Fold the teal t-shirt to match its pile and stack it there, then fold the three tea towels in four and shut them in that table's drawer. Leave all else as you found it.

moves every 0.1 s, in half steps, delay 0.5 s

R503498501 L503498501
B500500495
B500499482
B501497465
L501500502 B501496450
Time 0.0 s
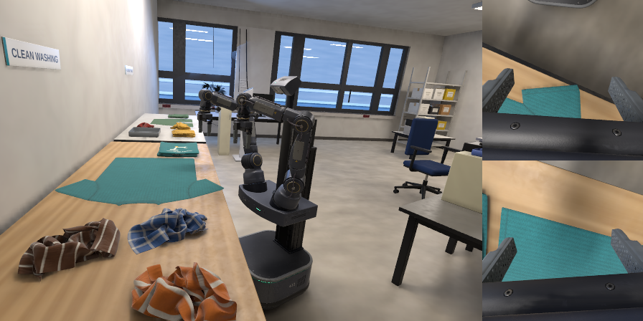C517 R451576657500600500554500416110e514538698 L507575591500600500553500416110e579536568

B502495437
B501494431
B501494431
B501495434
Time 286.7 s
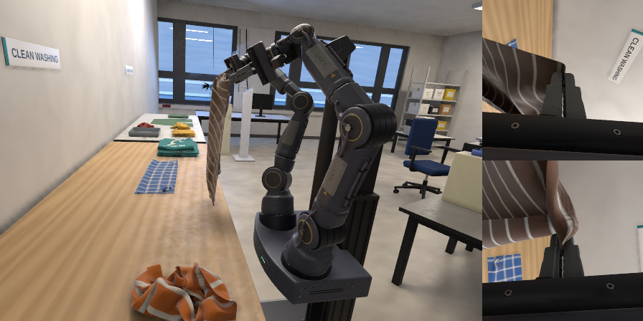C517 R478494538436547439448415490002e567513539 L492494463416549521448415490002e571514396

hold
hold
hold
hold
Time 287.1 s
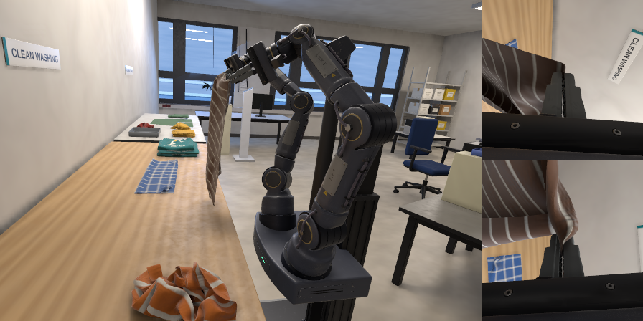C517 R478494538436547439448415490002e567513539 L492494463416549521448415490002e571514396

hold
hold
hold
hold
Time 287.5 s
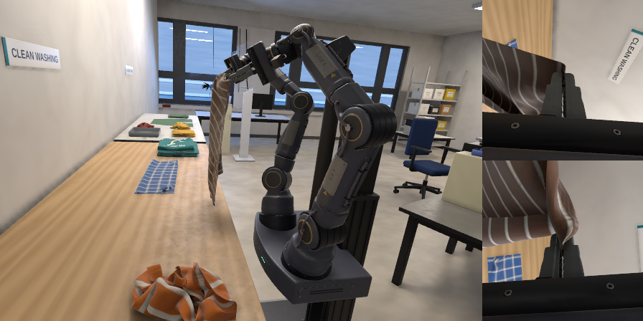C517 R478494538436547439448415490002e567513539 L492494463416549521448415490002e571514396

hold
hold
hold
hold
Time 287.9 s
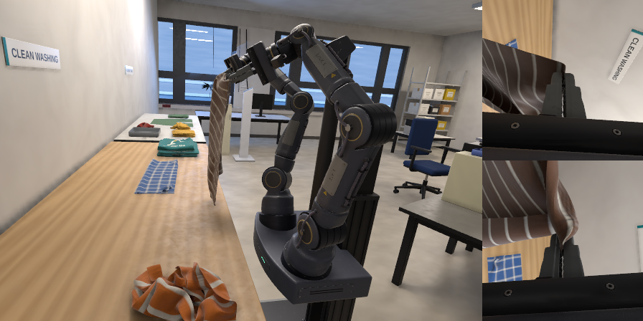C517 R478494538436547439448415490002e567513539 L492494463416549521448415490002e571514396

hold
R486496497498500508500 L488498496
R470494493495496515500 L472496494499498503500
R451494491494494520500 L453494490
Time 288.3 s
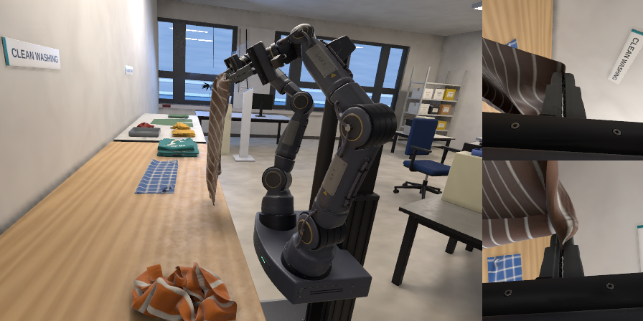C517 R478494538436547439448415490002e567513539 L492494463416549521448415490002e571514396

R441494490493492526500 L443492489499498506500
R436494489492492529500 L438492485
R438494488491492530500 L439494487498498504500
R438494488491492530500 L439492487498498504500
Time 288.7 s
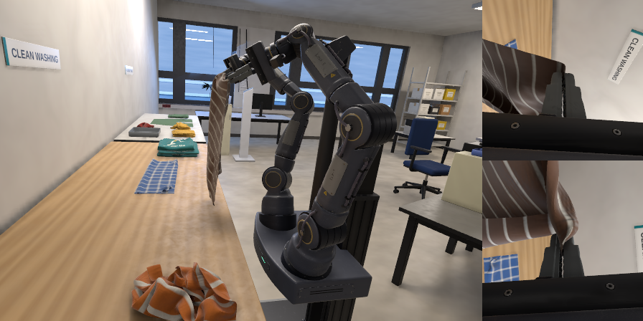C517 R475494537435543438452413490002e567513539 L490494462415549521448415490002e571513397

R438492488492492531500 L436492486499498506500e487492527
R439494489493492530500 L436494486499500506500
R439494489492492529500 L438496488499500506500
R439496487492490529500 L435498484499498506500
